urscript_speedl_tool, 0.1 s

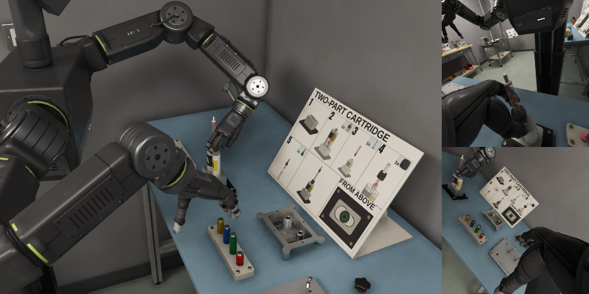R -32 489 600, 0 100 0, 85 0 53, 81, tips 13 -10 103, 18 89 104, 3 90 105, -11 90 102, -24 88 86. L -22 629 1102, -42 89 18, 38 0 92, 40, tips 12 -13 104, 20 -65 105, 5 -65 105, -8 -34 53, -18 -33 49. Camera 772, 0 50 87, 100 0 0

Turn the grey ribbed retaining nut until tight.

speedl(in_tool([-0.003, -0.001, 0.001, 0.00, 0.00, 0.00]), a=5) # right
rq_move(0) # right
set_thumb([0.000, 0.000, 0.000]) # right
set_index([0.000, 0.000, 0.000]) # right
set_middle([0.000, 0.000, 0.000]) # right
set_ring([0.000, 0.000, 0.000]) # right
set_little([0.000, 0.000, 0.000]) # right
speedl(in_tool([0.001, 0.004, 0.002, 0.29, 0.01, -0.58]), a=5) # left
rq_move(129) # left
set_thumb([0.000, 0.000, 0.000]) # left
set_index([0.000, 0.000, 0.000]) # left
set_middle([0.000, 0.000, 0.000]) # left
set_ring([0.000, 0.000, 0.000]) # left
set_little([-0.003, -0.001, 0.010]) # left
